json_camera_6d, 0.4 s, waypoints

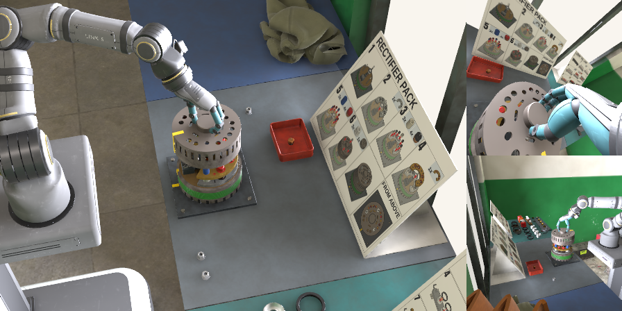R -60 -69 1471, 2 65 76, 85 39 -35, 35, tips 11 14 104, 22 63 106, 6 60 105. Base. Camera 1279, -2 -65 -76
{"arm": {"position": [-0.060, -0.069, 1.471], "rotation": [0.521, -0.657, 0.545, 0.854, 0.388, -0.348], "gripper": 0.035, "thumb": [0.011, 0.014, 0.104], "index": [0.022, 0.063, 0.106], "middle": [0.006, 0.060, 0.105]}, "base": [0.000, 0.000, 0.000]}

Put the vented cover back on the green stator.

{"arm": {"position": [-0.061, -0.063, 1.474], "rotation": [0.606, -0.613, 0.507, 0.795, 0.453, -0.403], "gripper": 0.020, "thumb": [0.016, 0.044, 0.097], "index": [0.018, 0.045, 0.102], "middle": [0.005, 0.050, 0.102]}, "base": [0.000, 0.000, 0.000]}
